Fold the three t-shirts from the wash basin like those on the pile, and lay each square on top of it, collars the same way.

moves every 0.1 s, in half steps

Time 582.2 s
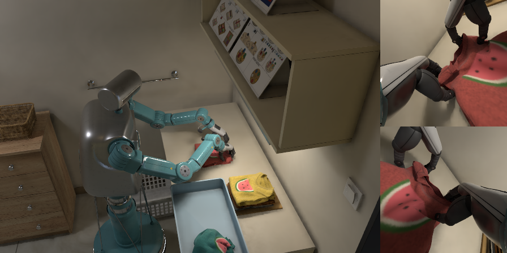C537 R542840624501600501585499552024t516530624i521570625m504567625e480796551 L535841658501600500401501515040t515481625i521426625m505426626e442808680

Rt500499500i500501500m500501500 L500506500t500499500m500501500
Rt500496500m500502500 L502506499t500493499i500504500m500503499
Rt500493501m500504500 L502506499t501486498i500508499m500505499
Rt500493501i500501500 L500506500t501482496i500511498m500506498
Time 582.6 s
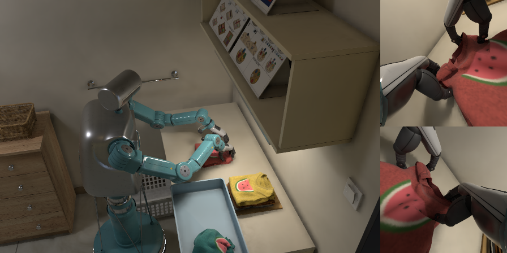C537 R542840624501600501585499552027t515528624i521571625m504570625e480796551 L535842658502600500401502515028t515473624i521430625m505429625e442808680

R500504500t500493501 L500508500i500509498m500505499
R500506500t499493501 Lt500495499i500504500m500504500
Rt499493501 Lt500502501i500500501
Rt499493501 L498506501t500505502m500501501
Rt500493501
R499506498 Lt500503501
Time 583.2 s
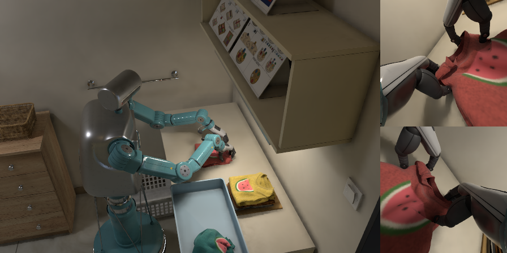C537 R542840625501600501585499552033t515523624i521571625m504571625e480796551 L535842658502600500401502515017t516467623i521436624m505434625e442808680

Rt500499500 Lt500503501i500499501
Rt501507499i500496499m500498500 Lt500504501i500497501m500499500
Rt501514497i500492498m500496499 Lt499506501i500496501m500498501
Rt501517496i500489498m500495499 Lt499506501
Rt501514496m500495498 Lt500506501i500496501m499498501
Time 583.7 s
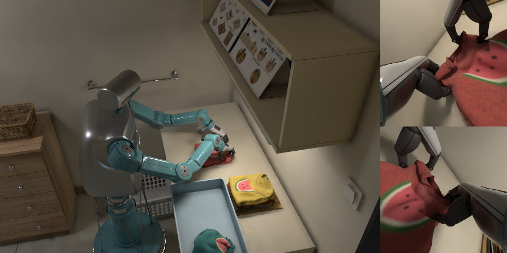C537 R542841624501600500585499552018t516533622i521564624m504568624e480796551 L535842658502600500401502515023t515472624i521435625m505433625e442808680

R503506501t501508498m500497499 Lt500505501i500496501
Rt500500501i500499500m500498500 Li501495501m499497501
R501504502t500497502i500502501m500500501 Lt500504500m500497500
Rt500496502 Lt500504500
R500506500t500496502 Li500497500
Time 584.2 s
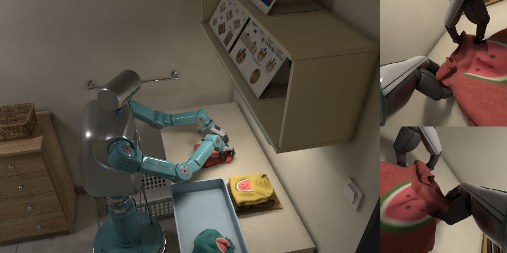C537 R542841624501600501585499552012t516537622i521562624m504566624e480796551 L535842658502600500401502515030t515476624i521432625m504430625e442808680

Rt500496502 Lt500499500i500501500m501500500
Rt500494502i500502501 Lt501492499i500505499m500503500
Rt499492502i500503501m500500501 Lt501485497i499510498m500505499
Rt499491502i500503501 Lt501484496i499511497m500505498
Rt499495502i500499501m500497501 Lt501487497i499509498m500505499
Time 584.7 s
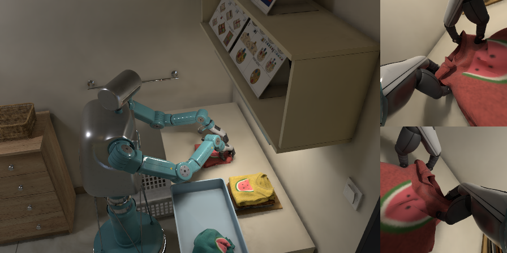C537 R542841624501600501585499552015t516535623i521564625m504566625e480796551 L535842658502600500401502515012t516464622i521439624m504435624e442809680

Rt500501500i500497499m500499499 Lt501492498i500506499
Rt501508498i500492498m500497499 L500506500m500503500
Rt501511497i500491497m500496498 Lt501495499i500505499m500503500
R500506500t501508498i500494498m500497499 L500508500m500503500
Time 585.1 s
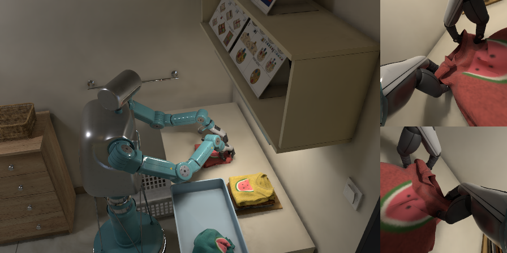C537 R542841624501600501585499552008t516539622i521559624m504563624e479796551 L535842658502600500401502515004t516460621i521442623m504438624e442808680

Rt500504499i500497499 Lt500496499
Rt501508498i499495499m500498500 Lt500494498i500506498m500503499
Rt501509497i499494499 Lt500493497m500503499
Rt501510496i499493498m500497499 Li500506498
Rt501510496i500492497m500497499 Lt501493498m500502500
hold
Li500507498
R500506500 Lt501492497m500502499
hold
Li499508498m500502500
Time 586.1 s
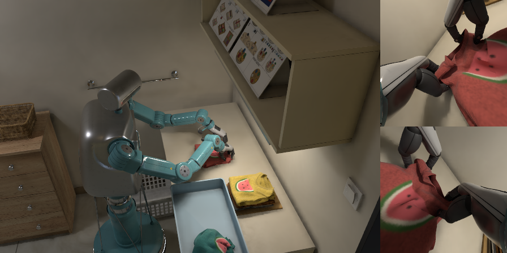C537 R542841624501600501585499552003t516540622i521558624m504560624e479796551 L535842658502600500401502515001t516459622i521444624m504443623e442808680

hold
R502508499
L498510501t501491497m500502499
R500506500 Lt501490497i500508497
hold
L498508501m500502500
Li499509497
hold
Lt501490496m500502499
Lt501489496m500502499
Li500510497
hold
L500502500500500500500
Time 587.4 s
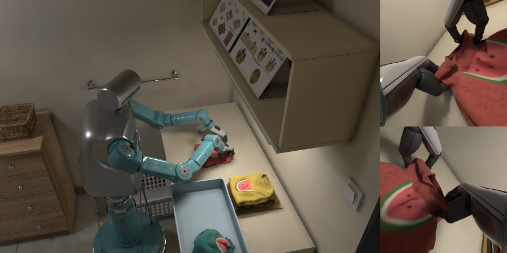C537 R542841624501600501585499552003t516540622i521558624m504560624e479796551 L535842658502600499401502515000t516459622i521444625m504444624e442808680

Lt501494498i500506498m501500500
L499504503501500502500t500501500i500501499m500498501
L497502503t500512502i500491501m500490502
L497496503t499508502i500496500m500496501
L497488503t500513502i500490501m500492501
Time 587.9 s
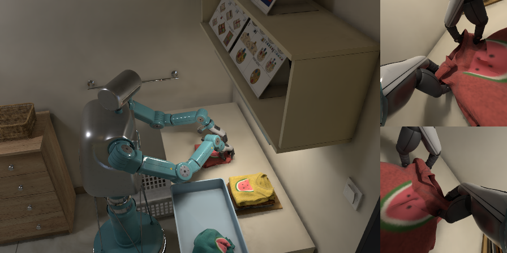C537 R542841624501600501585499552003t516540622i521558624m504560624e479796551 L535841658502600500401502515013t515466624i521439625m504438625e442809680

L499482503t500505501i500495500m500499500
L499478503t500507500i500492500m500494500
L496476501t500500499i500500499m500499500
L497474497500498500500t500505500i500496500m500494500
